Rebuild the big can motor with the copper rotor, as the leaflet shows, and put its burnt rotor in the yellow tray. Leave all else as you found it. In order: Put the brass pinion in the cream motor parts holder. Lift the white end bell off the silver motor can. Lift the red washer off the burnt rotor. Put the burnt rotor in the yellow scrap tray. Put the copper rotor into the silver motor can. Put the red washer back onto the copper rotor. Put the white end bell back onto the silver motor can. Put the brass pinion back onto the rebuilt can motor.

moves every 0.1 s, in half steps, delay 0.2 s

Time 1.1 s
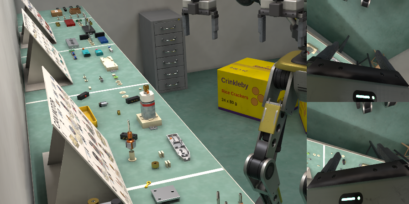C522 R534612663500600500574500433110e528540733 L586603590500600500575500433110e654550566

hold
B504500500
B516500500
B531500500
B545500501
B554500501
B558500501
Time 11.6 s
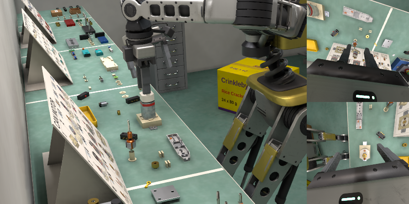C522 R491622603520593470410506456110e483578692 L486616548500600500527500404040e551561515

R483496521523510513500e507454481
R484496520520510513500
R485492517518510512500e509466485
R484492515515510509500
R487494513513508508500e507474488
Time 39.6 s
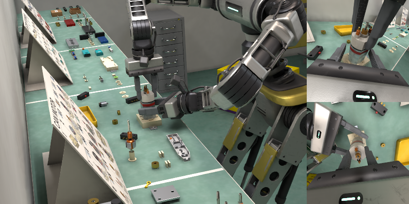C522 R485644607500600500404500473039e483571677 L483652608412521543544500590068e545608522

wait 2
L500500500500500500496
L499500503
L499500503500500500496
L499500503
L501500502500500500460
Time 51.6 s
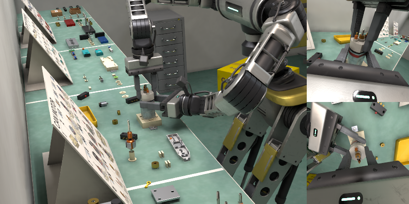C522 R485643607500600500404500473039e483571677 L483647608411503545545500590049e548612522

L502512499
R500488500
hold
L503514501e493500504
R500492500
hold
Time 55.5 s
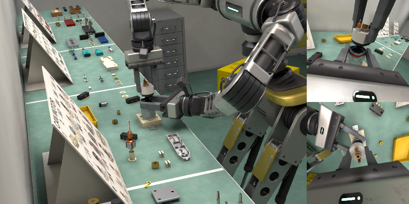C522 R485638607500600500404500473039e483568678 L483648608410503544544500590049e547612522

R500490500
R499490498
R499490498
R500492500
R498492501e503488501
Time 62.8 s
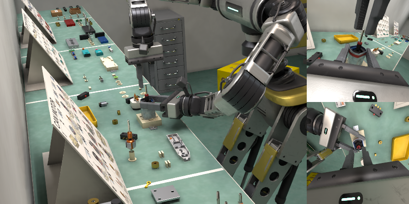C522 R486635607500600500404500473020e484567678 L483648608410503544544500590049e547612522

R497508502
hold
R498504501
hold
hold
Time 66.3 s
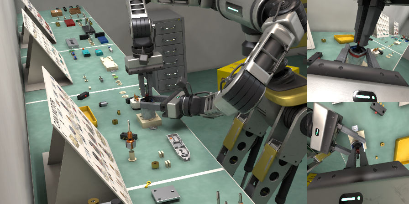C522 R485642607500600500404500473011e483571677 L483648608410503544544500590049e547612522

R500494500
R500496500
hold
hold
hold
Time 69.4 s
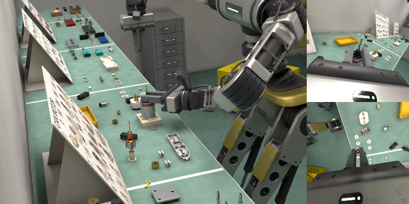C522 R480621663500600500404500473011e502567731 L483643608410504544544500590024e547609521

hold
hold
L500500500500500500476
L498500501
hold
hold
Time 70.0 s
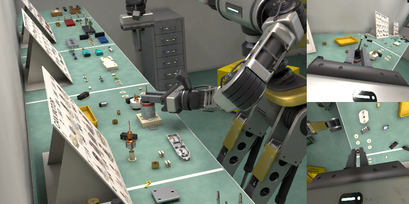C522 R480621663500600500404500473011e502568732 L483643608410504544544500590012e547609521

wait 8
L500498500
L500494500
L501492502
L503492501
L502490499
L500490500
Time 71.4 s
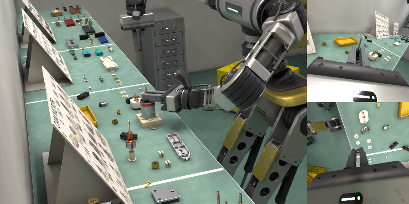C522 R480621663500600500404500473011e502568732 L483642608410504544544500590012e547609521

L500492500
L500494500
hold
hold
hold
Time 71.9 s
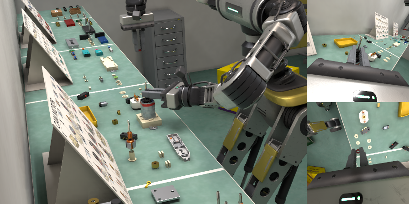C522 R480621663500600500404500473011e502568732 L483640608410504544544500590012e547608520

L500494500
L500486500
L500478500
L500472500
L499466503e493478497
L498458504
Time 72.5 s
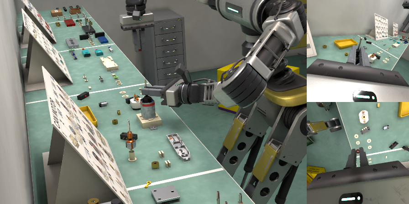C522 R480621663500600500404500473011e502568732 L483637608410504544544500590012e547607519

L499452503
L500450500
L502458499
L501470497
L499478498503498498500
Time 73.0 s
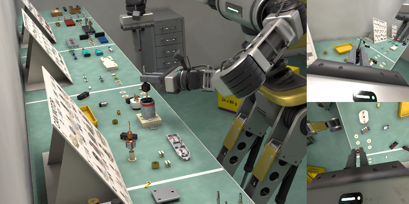C522 R480621663500600500404500473011e502567732 L483626609410504544544500590012e546600518

L497482499506498494500
L494486499510494486500
L491488497516490480500e488480503
L487490499516490477500
L484492498516488477500
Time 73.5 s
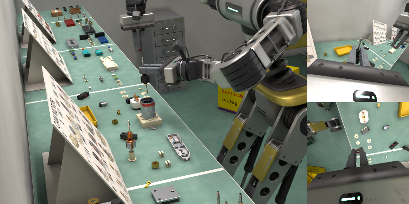C522 R480621663500600500404500473011e502567732 L482620608410507542542494591012e546596517

L480492499518488476500
L475494502518488476500
L469496501518486476500
L468498499519484478500
L466500499517484479500
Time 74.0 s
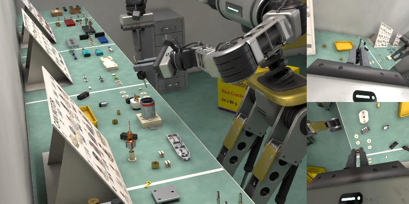C522 R480621663500600500404500473011e502567732 L477618608409520535528471591012e541592520

L461502499517484479500
L461504499520484480500
L460506497520484480500
L460510500518482481500
L454510504518482481500
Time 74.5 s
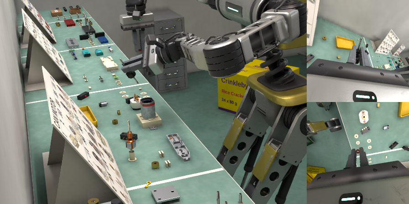C522 R480621663500600500404500473011e502567732 L467618608409534526507451587012e536590524

L453514505520480480500
L452516503520480480500
L453518502520480482500
L456520502520480482500
L456522502520478482500e479504533
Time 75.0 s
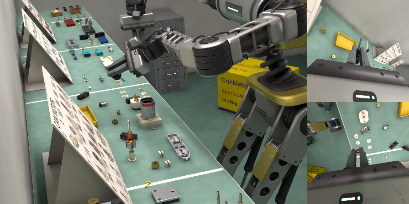C522 R480621663500600500404500473011e502567732 L455621608413547517482437576012e529591532

L458524501518478483500
L459526503518478483500
L461530502520478482500
L463534503518476483500
L464534504518476483500
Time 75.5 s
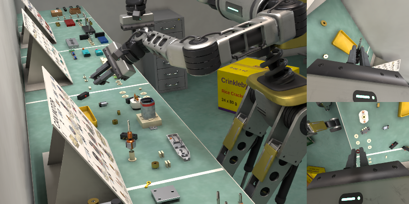C522 R480621663500600500404500473011e502567732 L443628609419558510457430557012e524593541

L467534505518474483500
L469534504519474485500
L474534505517474486500
L478536503517474486500
L482536505517474486500
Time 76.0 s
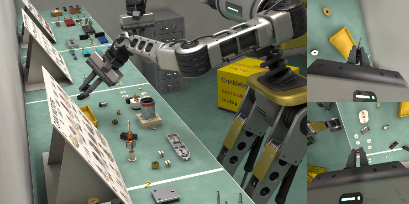C522 R480621663500600500404500473011e502567732 L433637610428569503435431532012e519598553

L484538505517472486500
L489536505517472486500
L492536503516474487500
L497536502512478490500
L498532504509484492500
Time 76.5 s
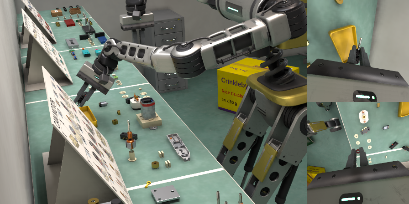C522 R480621663500600500404500473011e502567732 L429647611438578498422438503012e517602565

L499518503
hold
hold
hold
hold
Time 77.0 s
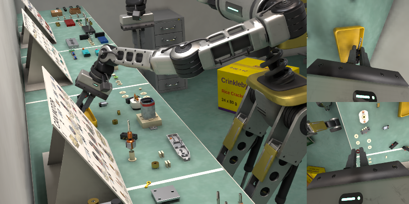C522 R480621663500600500404500473011e502567732 L428654612443582496419443489012e517604571

L499506498
L497514499
L497522499
L497526499
L498522497
L497516499
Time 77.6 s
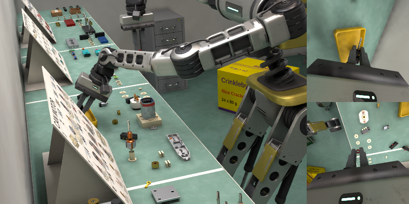C522 R480621663500600500404500473011e502567732 L427657611443582496419443490012e517605572

L498508501
L500506500
L500502500
hold
hold
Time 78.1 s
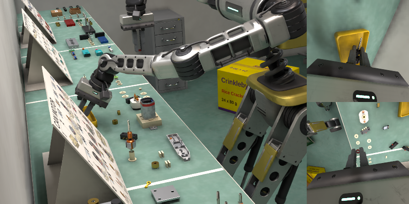C522 R480621663500600500404500473011e502567732 L427661611443582496419443489012e518607573

L500500500500498500514
L500500500500498500513
hold
hold
hold
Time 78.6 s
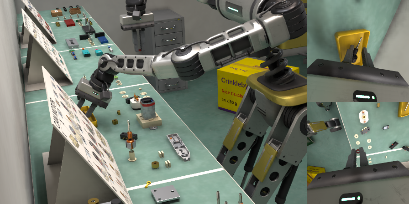C522 R480621663500600500404500473011e502567732 L427661611443582495419443489025e518607574

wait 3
L507490500
L513480501
L516476499
L516476499
L517474501
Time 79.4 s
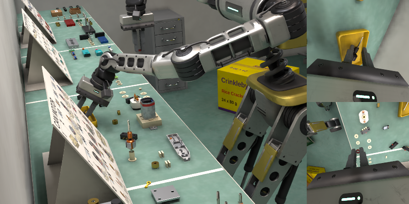C522 R480621663500600500404500473011e502567732 L428659611443582495419443489025e518606571

L516474502500502500500e499486477
L516470499498506501500
L517464496495510503500
L523460495491518508500
L527458490486524512500
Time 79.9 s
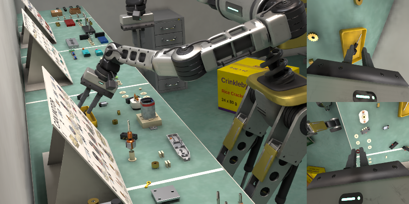C522 R480621663500600500404500473011e502567732 L433652611442581496419442491025e518604565

L531460482483528514500
L535462480483528514504
L538464478483528514500
L542462473484526515497
L546468468484526515500
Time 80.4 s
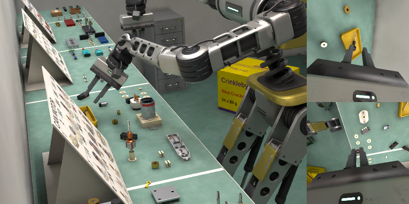C522 R480621663500600500404500473011e502567732 L441641608433574500426434516029e521601550

L550472463481526515500
L554476458481526515500
L555482452481524515500
L555486445482524517500
L556488439482524517505
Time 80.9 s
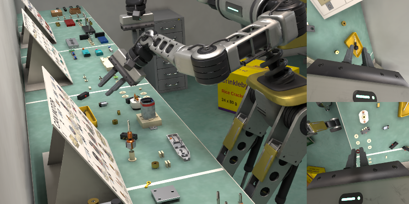C522 R480621663500600500404500473011e502567732 L454632598424564506444430544026e530597532

L555492438482522517500e579484431
L551498440480522518497
L550502441480522518500
L549506439480520518500
L545510437480520518500
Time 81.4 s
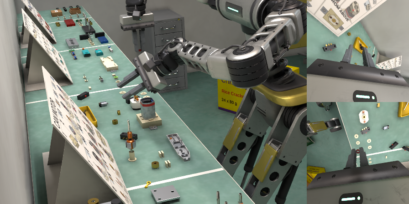C522 R480621663500600500404500473011e502567732 L469629583416553513467432566028e551593513

L542512437482520519500
L539512439482520519500
L536512443482520519504
L531514446482518519500
L525514447482516519497
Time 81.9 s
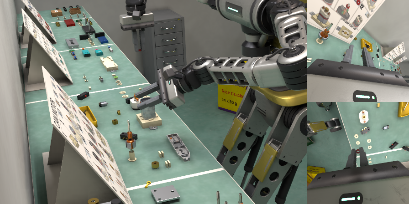C522 R480621663500600500404500473011e502567732 L481631566411541521492442581028e578592503

L515514454483516521500
L510516460484514520500
L507516467485512517500
L505514471485510514500
L502514475487510516500
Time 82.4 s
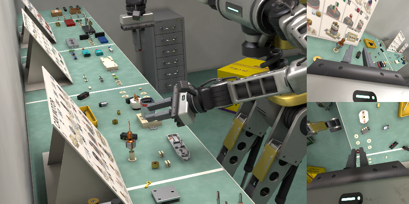C522 R480621663500600500404500473011e502567732 L487635553409529529515457589029e595592503

L500514478487510516500
L497512481486512519500e502518503
L494510480484512520505
L493512483483512521500
L491508487482512524500
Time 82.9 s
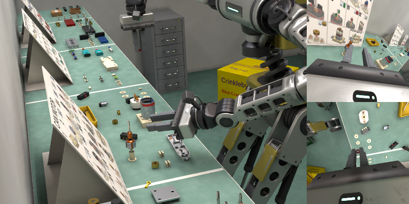C522 R480621663500600500404500473011e502567732 L488639547408521534527471592029e597595504

L490510492482512524497
L488508493485510522500
L486508497489508517500
L486506497493504512500
L487506499
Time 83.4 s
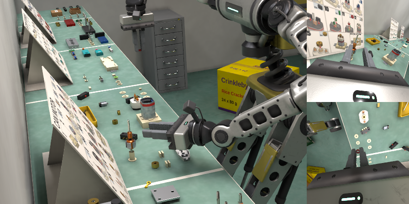C522 R480621663500600500404500473011e502567732 L486642543410508542541493591031e594599504

L487506502498500501500
L485506503500500500504
L486506504
L488504503500500500497
L492502503
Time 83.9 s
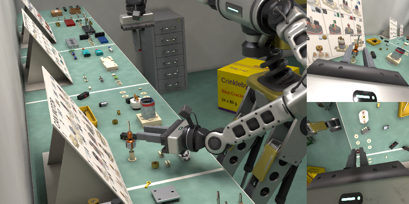C522 R480621663500600500404500473011e502567732 L481644543410503544544500590035e590603505

hold
hold
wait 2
L492500503
L483502507500500500503
L473500510
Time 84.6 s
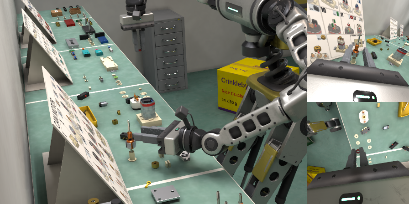C522 R480621663500600500404500473011e502567732 L480644543410503544544500590032e588604505

L469500511500500500491
L475500509
L484500508499500498497
L490500507
L493500504
